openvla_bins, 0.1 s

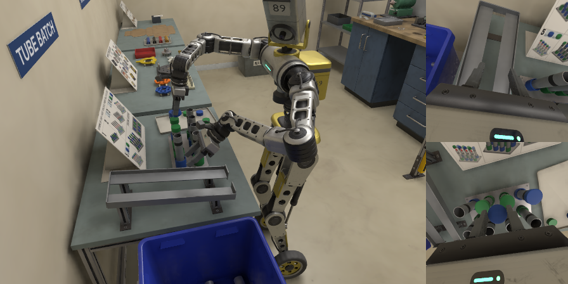R -166 -142 1326, -18 84 51, -20 -54 81, 40. L -88 61 1113, -72 65 25, -20 -54 82, 53. Base. Camera 1665, -4 -83 -55

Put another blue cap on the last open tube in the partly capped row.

129 143 112 128 129 127 70 128 128 128 128 128 128 122 128 128 128
